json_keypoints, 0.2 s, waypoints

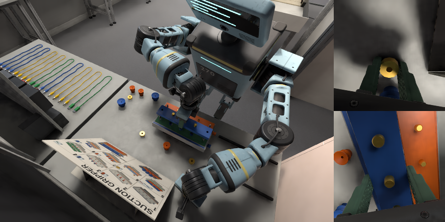R 464 50 132, 1 -1 -100, -98 -21 0, 52. L 672 242 14, -1 0 -100, -4 -100 0, 26. Base. Camera 807 221 729, -45 -36 -82, -66 75 3
{"right": {"points": [462.7, 51.3, 252.2, 498.8, 57.0, 132.4, 428.5, 42.1, 132.1]}, "left": {"points": [672.9, 241.1, 134.1, 671.2, 218.5, 14.0, 672.9, 264.7, 14.2]}, "base": [0.0, 0.0, 0.000]}

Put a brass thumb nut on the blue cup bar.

{"right": {"points": [475.5, 52.8, 252.2, 507.0, 58.8, 132.5, 446.6, 45.4, 132.0]}, "left": {"points": [672.7, 241.2, 134.2, 671.3, 223.6, 14.1, 672.6, 259.7, 14.2]}}
